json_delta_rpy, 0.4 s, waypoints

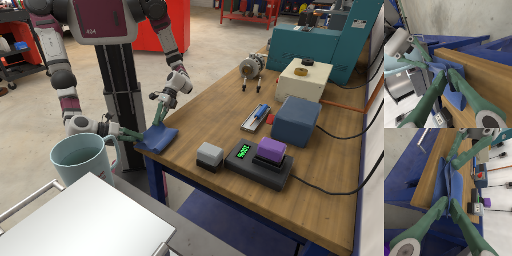R 435 94 913, -12 88 -45, 48 45 75, 3. L 353 168 913, 62 -48 -61, -56 27 -78, 3. Camera 1132 157 1453, -79 16 -59, 20 98 0

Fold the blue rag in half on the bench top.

{"right": {"position": {"x": -3.4, "y": 3.3, "z": 1.5}, "grip": 0.16}, "left": {"position": {"x": -7.2, "y": 5.1, "z": 0.7}, "rotation": {"roll": 0.5, "pitch": -0.1, "yaw": 0.0}, "grip": 0.16}}
